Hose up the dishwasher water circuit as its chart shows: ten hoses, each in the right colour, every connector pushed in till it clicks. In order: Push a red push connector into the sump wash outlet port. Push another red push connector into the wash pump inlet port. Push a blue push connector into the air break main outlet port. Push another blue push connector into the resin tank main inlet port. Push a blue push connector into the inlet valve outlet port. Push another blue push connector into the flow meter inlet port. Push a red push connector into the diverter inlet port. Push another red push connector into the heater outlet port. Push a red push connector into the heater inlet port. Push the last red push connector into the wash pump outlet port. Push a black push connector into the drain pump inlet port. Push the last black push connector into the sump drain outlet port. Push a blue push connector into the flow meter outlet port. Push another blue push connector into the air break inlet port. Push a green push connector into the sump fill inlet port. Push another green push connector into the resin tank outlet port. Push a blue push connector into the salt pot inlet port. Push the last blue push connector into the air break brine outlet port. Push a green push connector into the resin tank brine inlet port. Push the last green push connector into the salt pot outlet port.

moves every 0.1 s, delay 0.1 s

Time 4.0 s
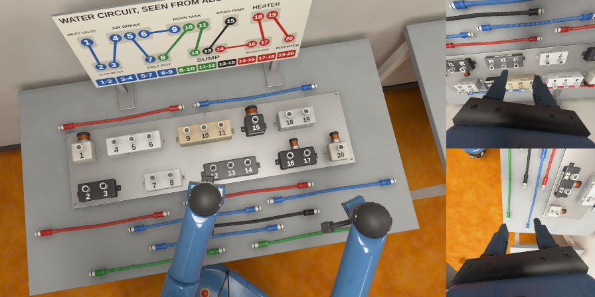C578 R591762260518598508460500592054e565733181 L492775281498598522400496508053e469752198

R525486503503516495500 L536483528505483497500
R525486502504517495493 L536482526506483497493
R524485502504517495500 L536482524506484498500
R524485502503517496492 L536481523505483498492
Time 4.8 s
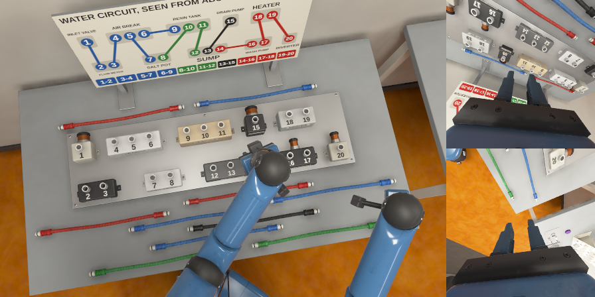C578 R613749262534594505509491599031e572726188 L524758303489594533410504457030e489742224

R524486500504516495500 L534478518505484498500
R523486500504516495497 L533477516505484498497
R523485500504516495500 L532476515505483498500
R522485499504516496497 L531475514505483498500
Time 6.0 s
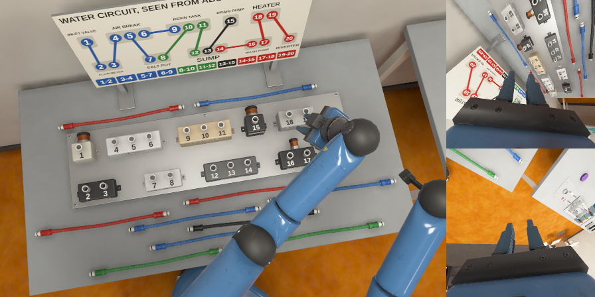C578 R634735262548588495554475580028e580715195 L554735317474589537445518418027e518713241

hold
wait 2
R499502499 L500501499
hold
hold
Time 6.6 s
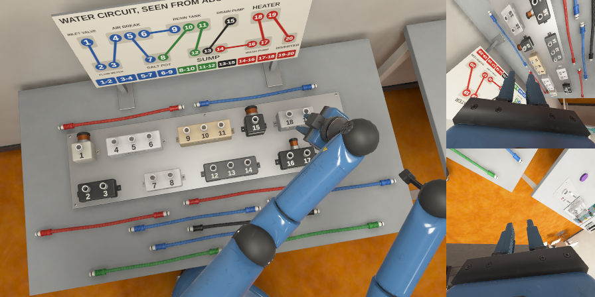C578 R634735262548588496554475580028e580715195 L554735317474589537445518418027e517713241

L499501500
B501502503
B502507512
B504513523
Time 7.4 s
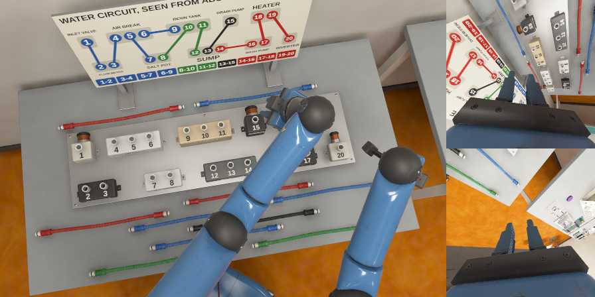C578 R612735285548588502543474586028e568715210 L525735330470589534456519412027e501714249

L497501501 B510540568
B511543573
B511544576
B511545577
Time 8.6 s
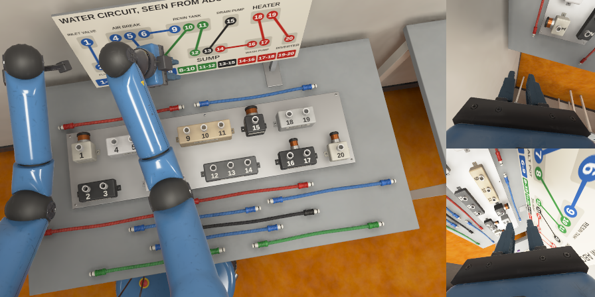C578 R466735354539587528487475596028e473715268 L370735342457589511513519403027e395714262

B502506513
hold
hold
hold
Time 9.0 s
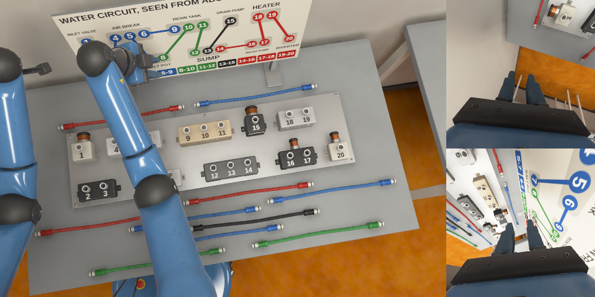C578 R458735355538587530484475595028e465715270 L362735340456589510516519403027e388714260

hold
hold
hold
hold
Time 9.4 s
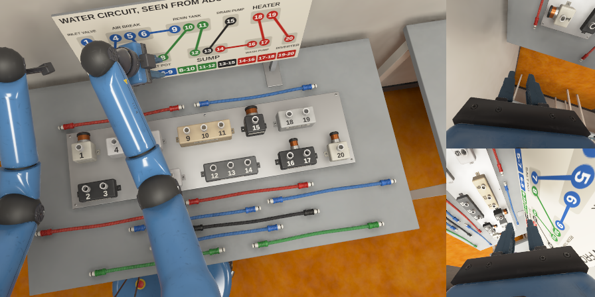C578 R459735355538588530484475595028e465715270 L363735340456589510516519403027e388714260

hold
hold
hold
R500502500 L500502500
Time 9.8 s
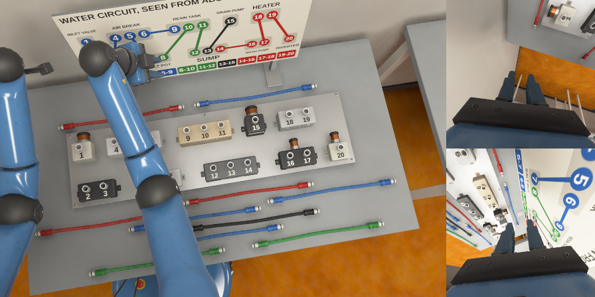C578 R459735355538588530484475595028e465715270 L362735340456589510516519403027e388714260

R499504500e500503500 L499505500e500503500
R499508499e500508500 L499508499e500508500
R500512499e500512500 L500512499e500511500
R500515500e500514500 L500515500e500514501
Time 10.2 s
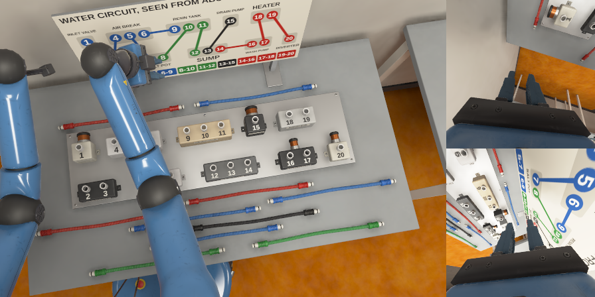C578 R459737355538588530484475595028e465716269 L362738339456589510516519403027e388715260

R501518500e500517501 L501518500e500517501
R501521500e500520500 L501521500e500520500
R500524500e500521500 L500524500e500521500
R499527500e500522499 L499527500e500522499
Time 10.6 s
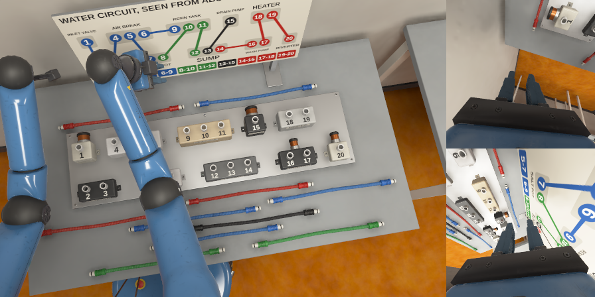C578 R459746355538588530484475595028e465724269 L363746340456589510516519403027e388723260

R499524500e500521499 L499524500e500521500
R500522499e500521500 L500522499e500521500
R501521499e500521500 L500520499e500520500
R501521499e500520500 L501521499e500520500
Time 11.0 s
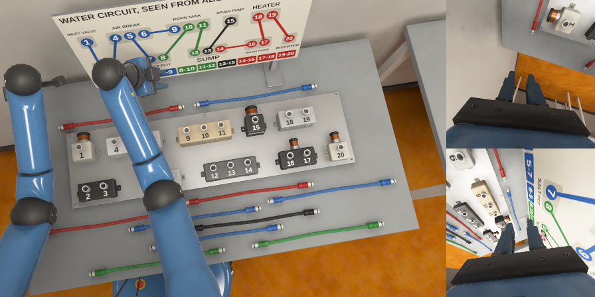C578 R459756355538588530484475595028e465733269 L362756340456589510516519403027e388732259

R500520500e500519500 L501521500e500519500
R500520500e500519500 L500520500e500519500
R500519500e500519501 L500519500e500519501
R500520500e500520500 L500520500e500520501
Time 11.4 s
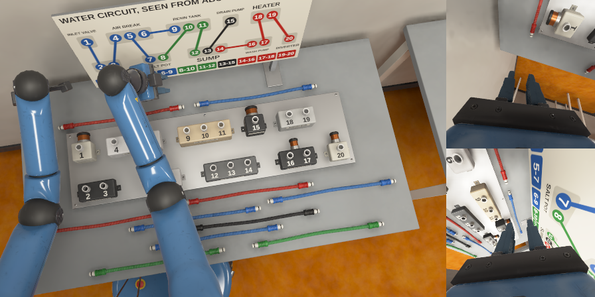C578 R459765355538588530484475595028e465742269 L362765340456589510516519403027e388741259

R500522499e500521500 L500522500e500521500
R500522499e500521500 L500522499e500521500
R500522500e500521500 L500522499e500521500
R500521500e500520500 L500521500e500520500
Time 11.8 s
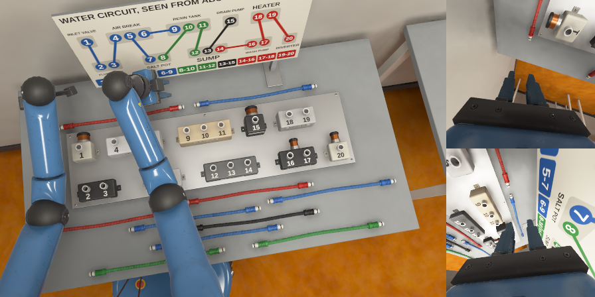C578 R459774355538588530484475595028e465752269 L362774340456589510516519403027e388750259

R500521500e500520500 L500521500e500519500
R500520500e500519500 L500520500e500519500
R500520499e500519500 L500520499e500519500
R500520499e500519500 L500520499e500519500
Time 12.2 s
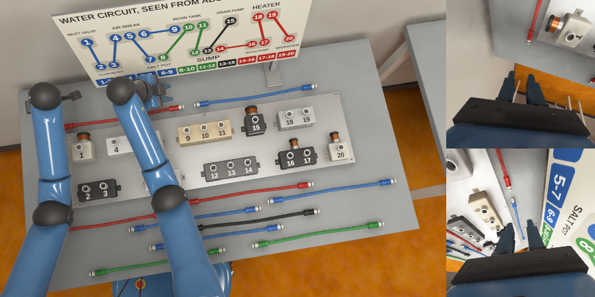C578 R459783355538588530484475595028e465760269 L362783340456589510516519403027e388759259

R500520500e500519500 L500520500e500519500
R500520500e500519501 L500519500e500519501
R500521500e500520500 L500521500e500520500
R500520500e500520500 L500521500e500520500
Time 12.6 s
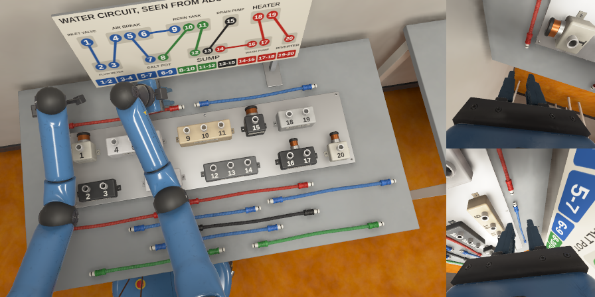C578 R459791355538588530484475595028e465769269 L362791340456589510516519403027e388768259

R500521499e500520500 L500521500e500520500
R500521499e500520500 L500521499e500520500
R500522500e500520500 L500521499e500520500
R500521500e500520500 L500521500e500520500
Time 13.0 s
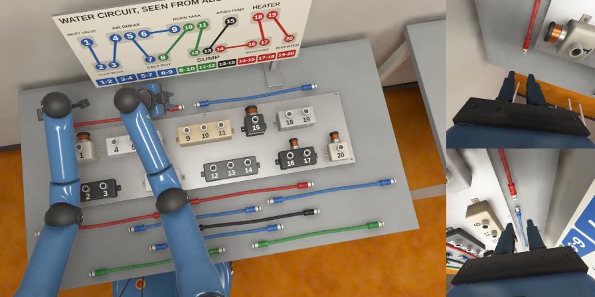C578 R459800355538588530484475595028e465778269 L362801340456589510516519403027e388777259

R500520500e500520500 L500520500e500519501
R500520500e500520500 L500520500e500520500
R500522499e500521500 L500522500e500521500
R500522499e500521500 L500522500e500521500
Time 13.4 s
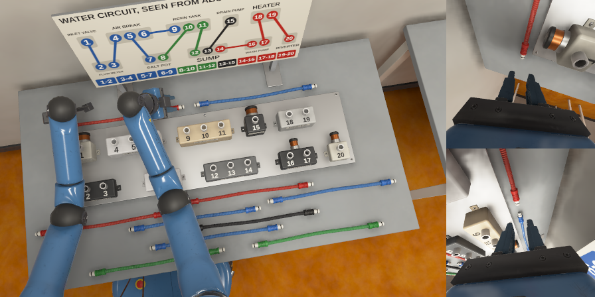C578 R459809355538588530484474595028e465787269 L362809340456589510516519403027e388786259

R500521500e500520500 L500521499e500520500
R500520500e500519501 L500520499e500519500
R500520500e500519500 L500520500e500519500
R500518500e500519501 L500518500e500518501
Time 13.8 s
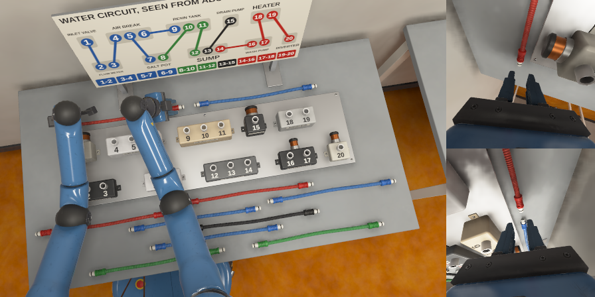C578 R459818355538588530484475595028e465796269 L362818340456589510516519403027e388795259

R500514500e499517502 L500514500e500517502
R500510499e500513501 L500510500e500512501
R500507499e500507500 L500507500e500507501
hold
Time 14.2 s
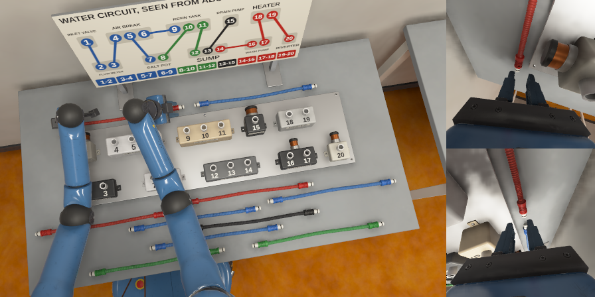C578 R459824355538588530484475595028e465803270 L362824340456589510516519403027e388802260

hold
hold
hold
R498504504497500499500 L500504503497500500500
R496506507494500499500 L499506506494500499500
